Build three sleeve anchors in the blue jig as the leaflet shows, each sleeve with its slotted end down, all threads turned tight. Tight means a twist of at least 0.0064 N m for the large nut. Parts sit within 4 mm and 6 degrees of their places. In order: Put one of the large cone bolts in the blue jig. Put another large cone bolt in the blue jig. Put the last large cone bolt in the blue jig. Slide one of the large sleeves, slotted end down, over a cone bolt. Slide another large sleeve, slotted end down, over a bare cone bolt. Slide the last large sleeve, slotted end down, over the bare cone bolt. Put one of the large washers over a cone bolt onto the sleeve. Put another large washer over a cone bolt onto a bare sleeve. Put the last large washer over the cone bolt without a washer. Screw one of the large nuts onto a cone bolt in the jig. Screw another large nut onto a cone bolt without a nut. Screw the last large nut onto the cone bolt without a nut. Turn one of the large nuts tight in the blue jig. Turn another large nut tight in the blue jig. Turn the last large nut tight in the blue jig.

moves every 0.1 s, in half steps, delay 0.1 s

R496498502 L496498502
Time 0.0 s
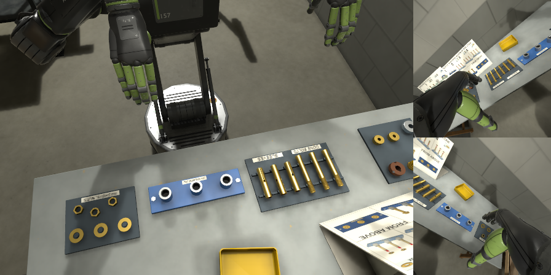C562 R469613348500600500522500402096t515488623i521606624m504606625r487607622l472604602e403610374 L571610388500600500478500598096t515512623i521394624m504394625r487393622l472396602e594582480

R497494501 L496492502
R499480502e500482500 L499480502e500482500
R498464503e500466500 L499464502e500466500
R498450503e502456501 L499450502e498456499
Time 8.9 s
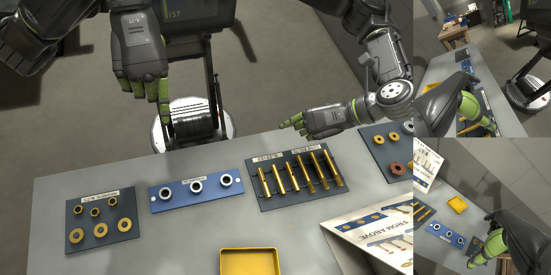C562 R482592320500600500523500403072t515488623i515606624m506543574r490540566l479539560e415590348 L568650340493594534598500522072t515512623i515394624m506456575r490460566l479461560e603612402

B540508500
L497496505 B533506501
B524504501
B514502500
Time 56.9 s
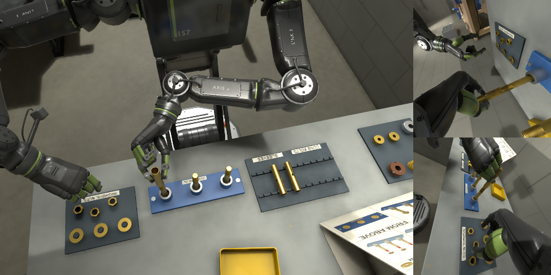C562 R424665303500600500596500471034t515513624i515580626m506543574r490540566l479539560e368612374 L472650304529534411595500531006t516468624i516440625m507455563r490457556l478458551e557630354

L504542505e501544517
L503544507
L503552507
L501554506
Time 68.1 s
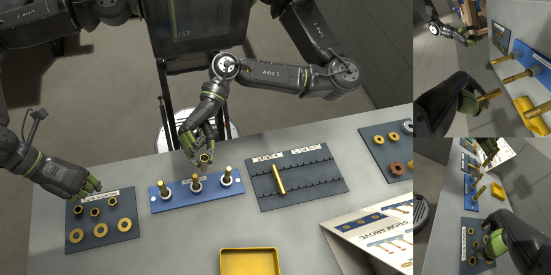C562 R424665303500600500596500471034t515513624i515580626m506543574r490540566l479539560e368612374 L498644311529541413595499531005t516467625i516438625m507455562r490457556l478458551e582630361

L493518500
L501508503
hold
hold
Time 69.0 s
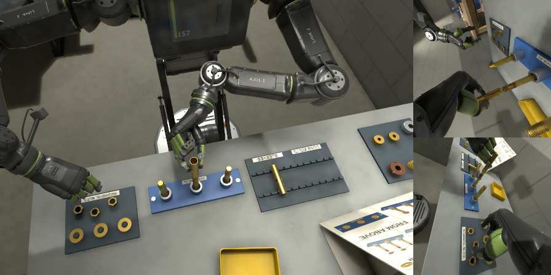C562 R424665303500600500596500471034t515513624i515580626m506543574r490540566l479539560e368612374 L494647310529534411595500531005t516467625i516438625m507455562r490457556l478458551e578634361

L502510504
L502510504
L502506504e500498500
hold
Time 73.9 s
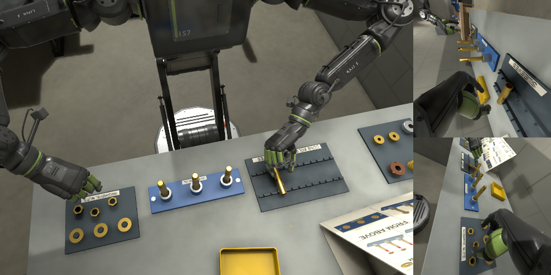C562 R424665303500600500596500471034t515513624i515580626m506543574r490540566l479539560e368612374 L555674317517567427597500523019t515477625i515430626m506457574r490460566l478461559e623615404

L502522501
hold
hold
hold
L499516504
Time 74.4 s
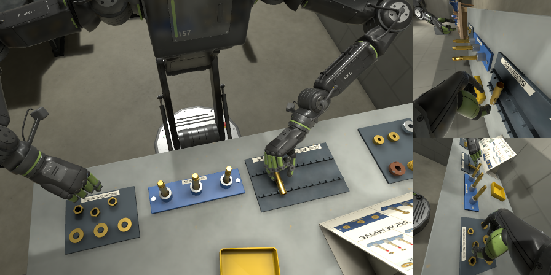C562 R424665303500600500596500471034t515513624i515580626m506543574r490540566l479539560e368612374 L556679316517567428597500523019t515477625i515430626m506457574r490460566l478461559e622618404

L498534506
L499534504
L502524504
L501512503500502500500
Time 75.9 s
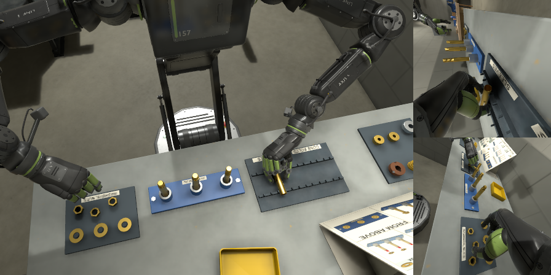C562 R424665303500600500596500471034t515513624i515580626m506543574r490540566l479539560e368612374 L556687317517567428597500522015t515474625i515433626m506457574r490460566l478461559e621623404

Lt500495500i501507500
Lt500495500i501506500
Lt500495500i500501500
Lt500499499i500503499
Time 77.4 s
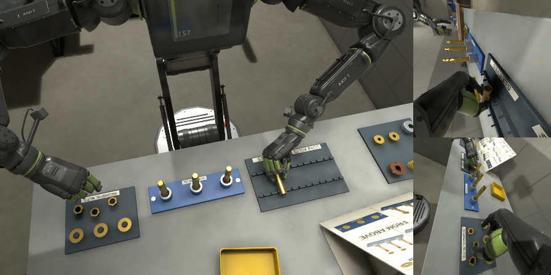C562 R424665303500600500596500471034t515513624i515580626m506543574r490540566l479539560e368612374 L555686317517567428597500522004t515467624i515440626m507456567r490459559l478459554e621623404

L498434499516494508500e504424479
L494424498524492514500m500499498r500499498l500499498
L491430499529492514500
L486440500530492516500
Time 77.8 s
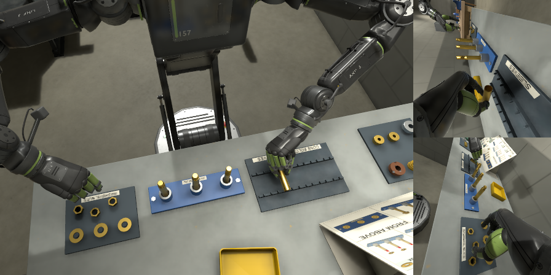C562 R424665303500600500596500471034t515513624i515580626m506543574r490540566l479539560e368612374 L555675317515575435596503526004t515467624i516440626m507456564r490458556l478458551e622610401

L481448497532490517500e481426468
L476456496532490517500e481452471
L476458496532490517500e485476476
L475460498532490517500e487490479
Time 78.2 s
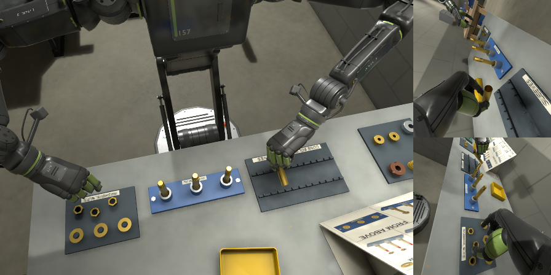C562 R424665303500600500596500471034t515513624i515580626m506543574r490540566l479539560e368611374 L551665317509589455594507534005t515467624i516440626m507455564r490458556l478458551e619594395

L473458501533492519500e487494479
L473458501533492519500
L475458498531490518500
L475462498532490517500
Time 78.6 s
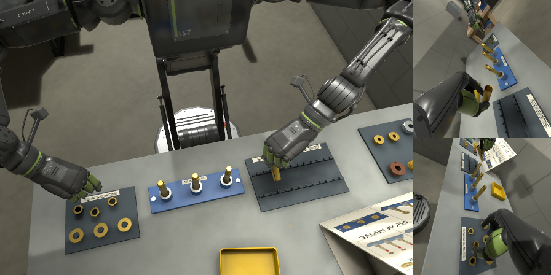C562 R424665303500600500596500471034t515513624i515580626m506543574r490540566l479539560e368612374 L545656317499598478590510542005t515467624i516440626m507455564r490458556l478458551e616592390

L477460499532490517500
L477460499532490517500
L475464498531490518500
L473470497531490518500e478498471
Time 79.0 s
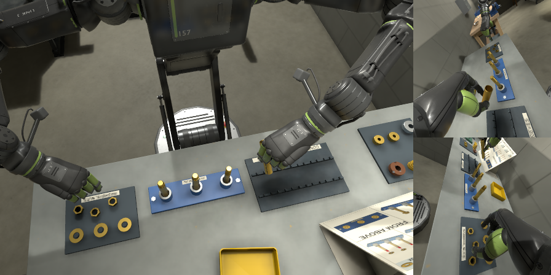C562 R424665303500600500596500471034t515513624i515580626m506543574r490540566l479539560e368612374 L539648317487599501586510551005t515467624i516440626m507455564r490458556l478458551e613592385

L471476493532492517500
L468480491530492516500
L465488491529490517500
L462494492531490518500
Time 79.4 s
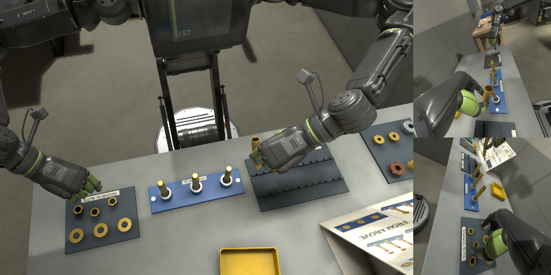C562 R424665303500600500596500471034t515513624i515580626m506543574r490540566l479539560e367612374 L532643316474594523581508559005t515467624i516440626m507455564r490458556l478458551e608592378

L461498490532490517500
L460500488530492516500e470538466
L463502490528492516500e473550468
L473510494521492512500e481548478
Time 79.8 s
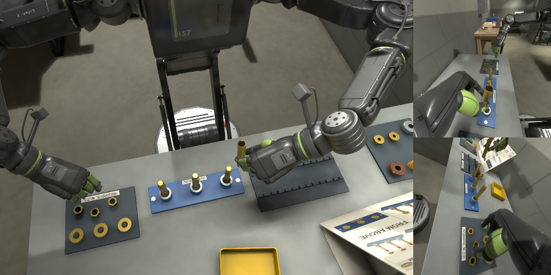C562 R424665303500600500596500471034t515513624i515580626m506543574r490540566l479539560e367612374 L522642314461582542576503565005t515467624i516440626m507455564r490458556l478458551e602598371

L485520497512496508500e487542487
Re501508498 L496522502505498503500e494534494
L499510504
hold
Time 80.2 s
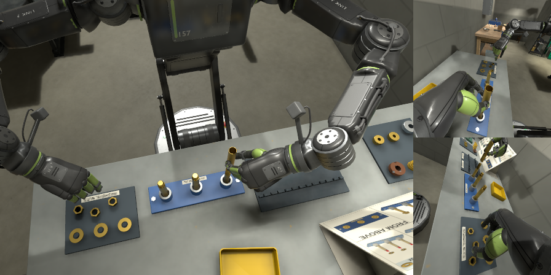C562 R424665303500600500596500471034t515513624i515580626m506543574r490540566l479539560e367612374 L518646313454574549573500568005t515467624i516440626m507455564r490458556l478458551e599607368

hold
hold
L502500501
L500502500
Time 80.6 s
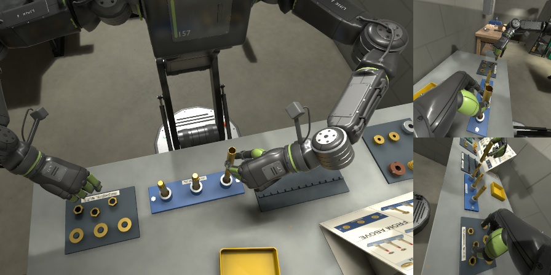C562 R424665303500600500596500471034t515513624i515580626m506543574r490540566l479539560e367612374 L518646313454574549573500568005t515467624i516440626m507455564r490458556l478458551e599607368

L500504500
L500506500
L502508501
L502510501
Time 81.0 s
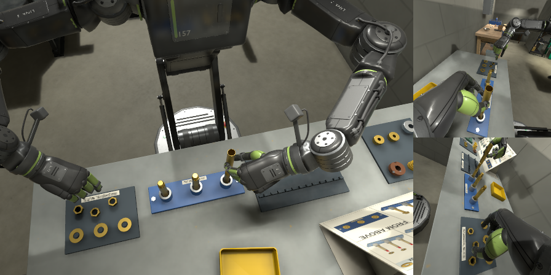C562 R424665303500600500596500471034t515513624i515580626m506543574r490540566l479539560e367612374 L517648312454574549573500568005t515467624i516440626m507455564r490458556l478458551e599608368

L503510502
L502510504
hold
L501500503
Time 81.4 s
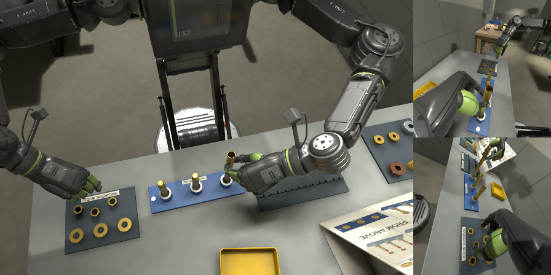C562 R424665303500600500596500471034t515513624i515580626m506543574r490540566l479539560e367612374 L518650312454574549573500568005t515467624i516440626m507455564r490458556l478458551e599609368

hold
hold
L503516502
L505536503
L505544503
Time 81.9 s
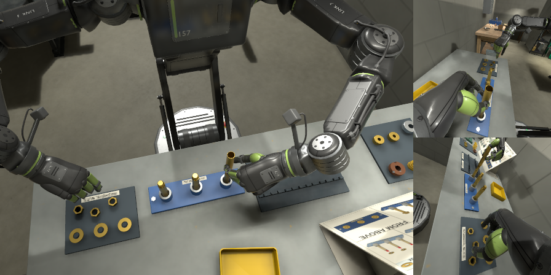C562 R424665303500600500596500471034t515513624i515580626m506543574r490540566l479539560e367612374 L518652312454574549573500568005t515467624i516440626m507455564r490458556l478458551e598610368

L503544502
L503550502e492522497
L502554504
L502554504
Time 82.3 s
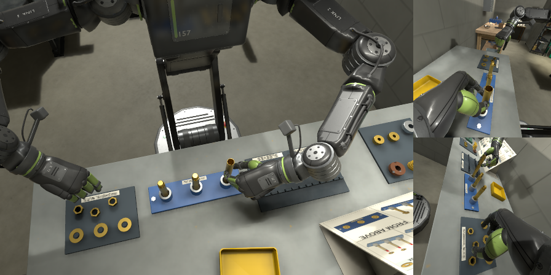C562 R424665303500600500596500471034t515513624i515580626m506543574r490540566l479539560e367612374 L518662312454574549573500568005t515467624i516440626m507455564r490458556l478458551e598616368

L501554503
L501542503
L501526503
L501512503
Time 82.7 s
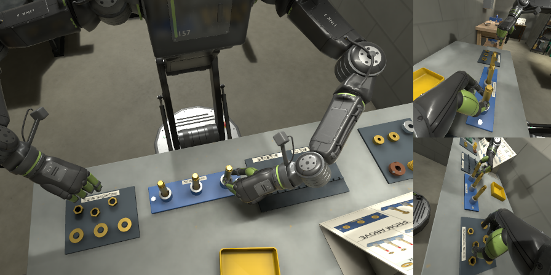C562 R424665303500600500596500471034t515513624i515580626m506543574r490540566l479539560e367612374 L518674312454574549573500568005t515467624i516440626m507455564r490458556l478458551e596622368

Lt502488496i502512496m500500499r500499500
hold
hold
hold
R531508472500514500500 Lt501491498i501509498
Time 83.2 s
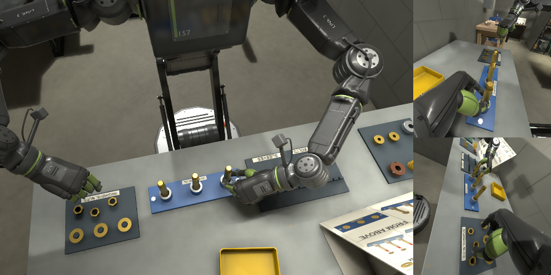C562 R424665303500600500596500471034t515513624i515580626m506543574r490540566l479539560e367612374 L518675312454574549573500568004t515467624i516440626m507455563r490457556l478458551e595623368

R561518442500528500500 L503496502t500497499i500503499
R577522429500534500500 L507492497t500501500i500499500
R576522433499534502500 L513486492t500503500i500497500
R568526445497530501500 L521468483t500505500i499495500
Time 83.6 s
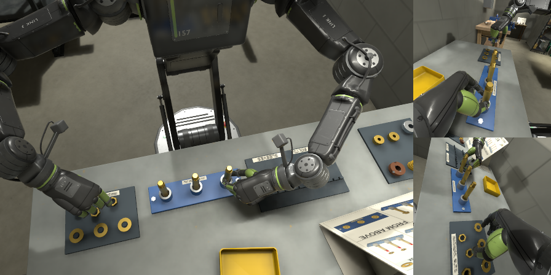C562 R434668293500600501590500456034t515513624i515580626m506543574r490540566l479539560e373619365 L518675312454574549573500568006t515468624i515439626m507455563r490457556l478458551e595623368

R554532459497524501500 L530454477498500499500t500508500i499490499m500501505r500502504l501502503e497472491
R534542475497516501500 L543456493493500493500i500493499m500501504r500501504l501503505e517464504
R517548489498508499500 L553470518486500486500m500501507r500502507l500501503e542464528
R506532499 L563484540479500481500m499500506l500501505e560464547
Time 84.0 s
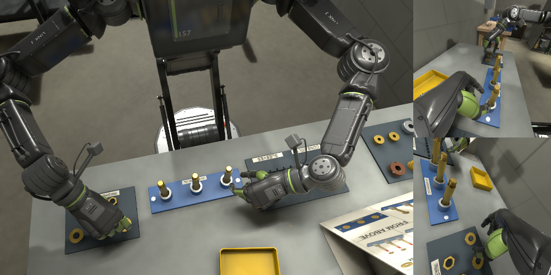C562 R445676283500600500581500441034t515513624i515580626m506543574r490540566l479539560e380625357 L525668308456576547573500568017t515475624i515431625m507456566r490459559l479460554e597618367

R503508502 L566488549476500479500m499500506r500500503e561462556
L567494555475500476500m500500502r500500502l501501504e560466564
L564492552475500476500m500500502r500500502e553466564
L563496550477502477500e546470567
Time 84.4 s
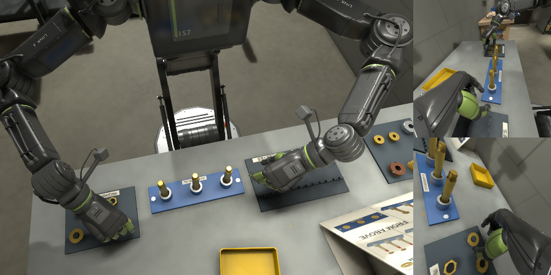C562 R446680283500600500580500440034t515513624i515580626m506543574r490540566l479539560e381627356 L539666317469589533573500569019t515477624i515429625m506457573r490459564l479461559e610610380

L565492551477502477500
L565490551475500476500
L565498551475500476500
L565496551477500477500
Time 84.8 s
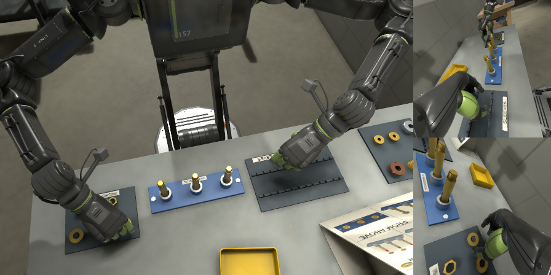C562 R446680283500600500580500440034t515513624i515580626m506543574r490540566l479539560e381627356 L553665327486598515573500568019t515477624i515429625m506457574r490460565l479461560e620604396

L560494547478500478500
L537496532486500486500
hold
hold
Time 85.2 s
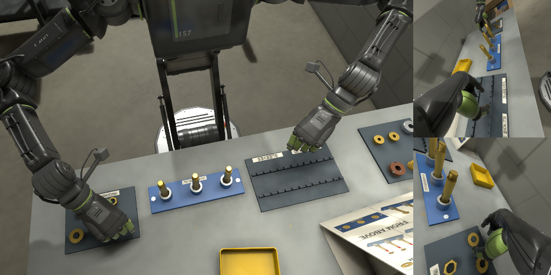C562 R446680283500600500580500440034t515513624i515580626m506543574r490540566l479539560e381628356 L566664335500600500573500569019t515477624i515429625m506457574r490460565l479461560e625603412

hold
hold
hold
R499496504 L501498506
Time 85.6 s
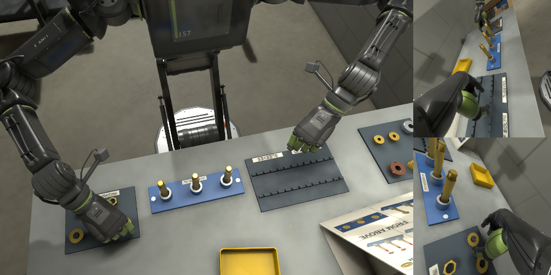C562 R446681283500600500580500440034t515513624i515580626m506543574r490540566l479539560e381628356 L566665335500600500573500568019t515477624i515429625m506457574r490460565l479461560e625603412

hold
L501498503
hold
hold
R498520499
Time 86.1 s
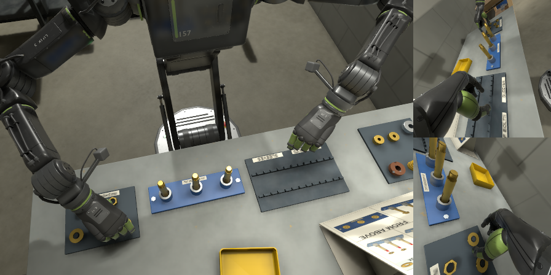C562 R446680283500600500580500440034t515513624i515580626m506543574r490540566l479539560e381627356 L566665335500600500573500568019t515477624i515429625m506457574r490460565l479461560e625603412

R498544496
R498548499
R499534502
R501516503
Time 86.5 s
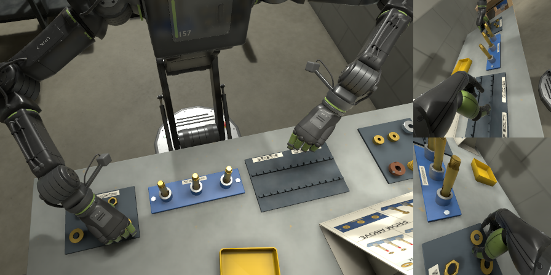C562 R446688282500600500580500440034t515513624i515580626m506543574r490540566l479539560e382630356 L566665335500600500573500568019t515477624i515429625m506457574r490460565l479461560e625603412

hold
hold
Ri500501500
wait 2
Rt500505500i500495500
hold
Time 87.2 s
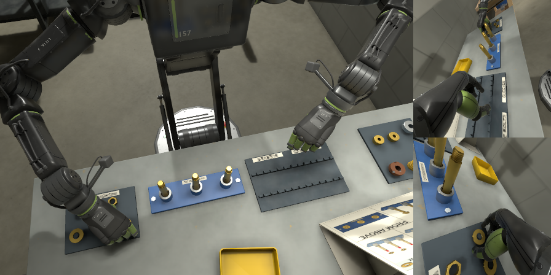C562 R446690282500600500580500440034t515513624i515580625m506543574r490540566l479539560e382631356 L566665335500600500573500568019t515477624i515429625m506457574r490460565l479461560e625603412

Rt500505500i500495500
Rt500504500i500494500
Rt500504500i500494500
Rt500504500i500494500
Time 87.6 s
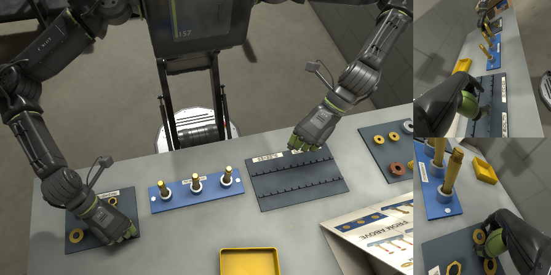C562 R446690282500600500580500440025t515519624i515574626m506543574r490540566l479539560e382631356 L566665335500600500573500568019t515477624i515429625m506457574r490460565l479461560e625603412

Rt500504500i500493500
Rt500499500i500493500
R499500502t500498500i500493500
Rt500504500i501495499
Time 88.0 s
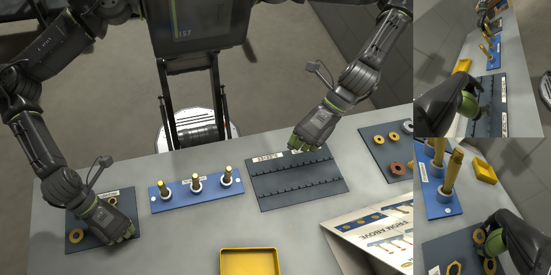C562 R446690282500600500580500440022t515519624i515569626m506543574r490540566l479539560e382631356 L566665335500600500573500568019t515477624i515429625m506457574r490460565l479461560e625603412

Rt501511499i501493498m500500497r500500497l500500498
Rt501511498l501500497
Rt501510498i501491498m500500497r500500497
Rm500500497r500500497l501501497
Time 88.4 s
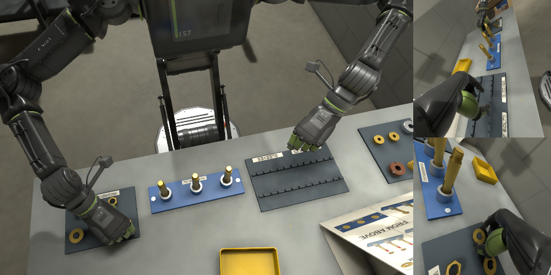C562 R446690282500600500580500440020t515521624i515569626m506544572r490540563l479539557e382631356 L566665335500600500573500568019t515477624i515429625m506457574r490460565l479461560e625603412

Rt500508499m500500497r500500497
Rm500500497r500500497l500500498
Rm500500497r500501497l500500498
R498492503
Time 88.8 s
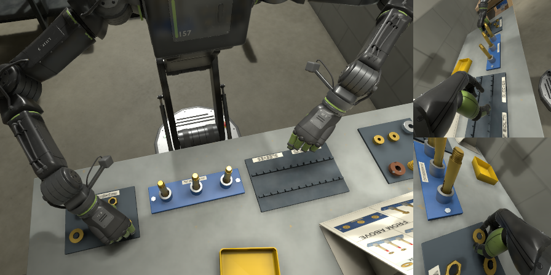C562 R446690282500600500580500440020t515521624i515569626m506544568r490540560l479540554e382631356 L566665335500600500573500568019t515477624i515429625m506457574r490460565l479461560e625603412

R499480504m500500497l500501498
R502452504
R504424505m500501498r499501499
R509408516
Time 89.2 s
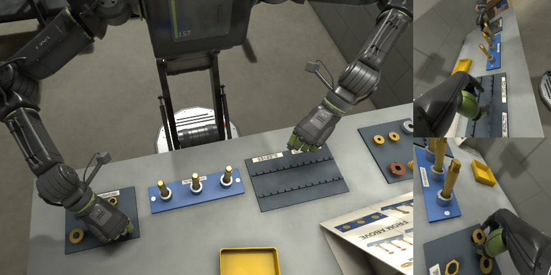C562 R446683283500600500580500440020t515521625i515568626m506544565r490541558l479541552e382629356 L566665335500600500573500568019t515477624i515429625m506457574r490460565l479461560e625603412

R518406531e487462501
R526408544
R528414552
R535426552
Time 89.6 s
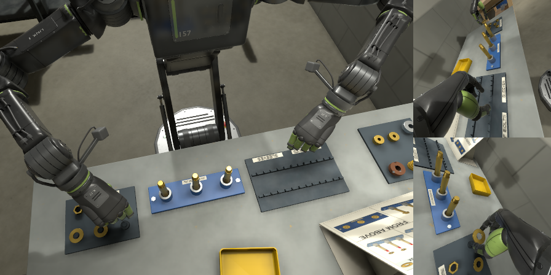C562 R450664290500600500580500440020t515521625i515568626m506545564r490542558l478541552e378622357 L566665335500600500573500568019t515477624i515429625m506457574r490460565l479461560e625603412

R545436552
R561448546
R576466537
R589482533
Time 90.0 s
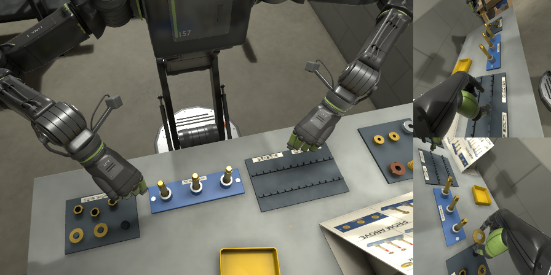C562 R461651300500600500580500440020t515521625i515568626m506545564r490542558l478541552e379619356 L566665335500600500573500568019t515477624i515429625m506457574r490460565l479461560e625603412

R596492528
R599496525
R599498525
R599500525
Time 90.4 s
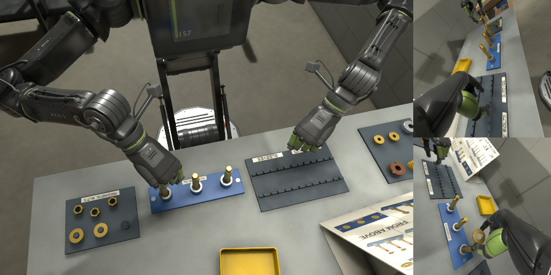C562 R482650306500600500580500440020t515521625i515568626m506545564r490542558l478541552e391623344 L566665335500600500573500568019t515477624i515429625m506457574r490460565l479461560e625603412

R599498525e582506449
R599500525e588502455
R603500526e594504460
R593504523
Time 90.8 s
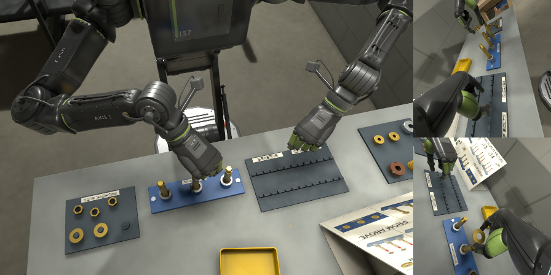C562 R504650311500600500580500440020t515521625i515568626m506545564r490542558l478541552e408624334 L566664335500600500573500568019t515477624i515429625m506457574r490460565l479461560e625603412

R572510519
R543520515
R516532508
R499530504
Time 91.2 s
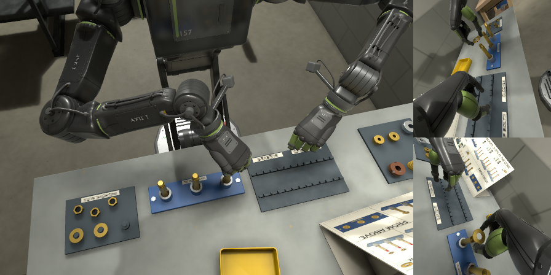C562 R518654314500600500580500440020t515521625i515568626m506545564r490542558l478541552e424626329 L566665335500600500573500568019t515477624i515429625m506457574r490460565l479461560e625603412

R494514501
hold
R499498502
hold
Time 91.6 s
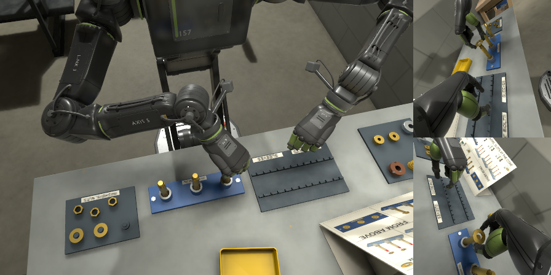C562 R517657314500600500580500440020t515521625i515568626m506545564r490542558l478541552e423629330 L566665335500600500573500568019t515477624i515429625m506457574r490460565l479461560e625603412

hold
hold
R496498499
hold
hold
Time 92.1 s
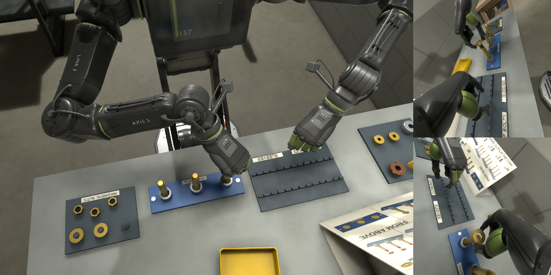C562 R517657314500600500580500440020t515521625i515568626m506545564r490542558l478541552e423629330 L566665335500600500573500568019t515477624i515429625m506457574r490460565l479461560e625603412

R496498502
hold
R497498501
R497504498
R496508495
hold
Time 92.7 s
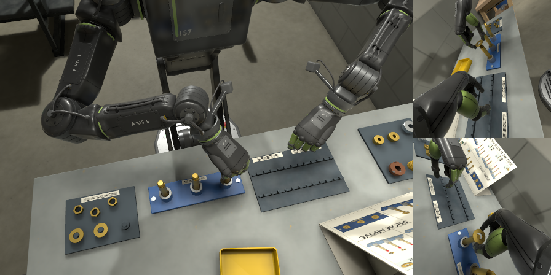C562 R517658314500600500580500440020t515521625i515568626m506545564r490542558l478541552e423629330 L566665335500600500573500568019t515477624i515429625m506457574r490460565l479461560e625603412

R496500499
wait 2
R499500502
R497504501
R496508502
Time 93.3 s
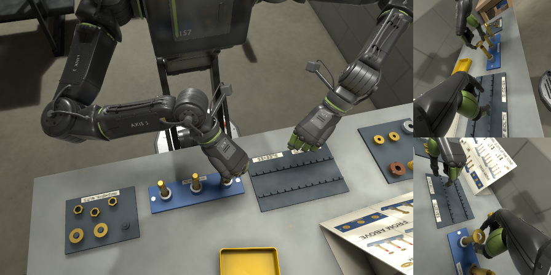C562 R517659313500600500580500440020t515521625i515568626m506545564r490542558l478541552e423630330 L566665335500600500573500568019t515477624i515429625m506457574r490460565l479461560e625603412

R496510502
R496514502
R497516501
R497510501
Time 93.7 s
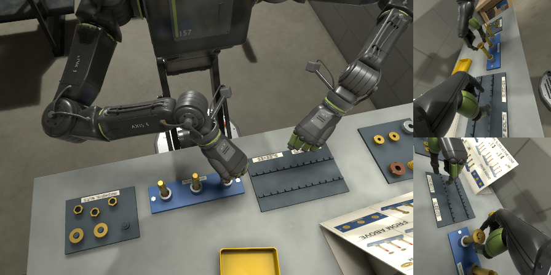C562 R517662313500600500580500440020t515521625i515568626m506545564r490542558l478541552e422631331 L566665335500600500573500568019t515477624i515429625m506457574r490460565l479461560e625603412

hold
hold
Rt500507499i501494499r500501500
Rt500502500i500498500r500501500
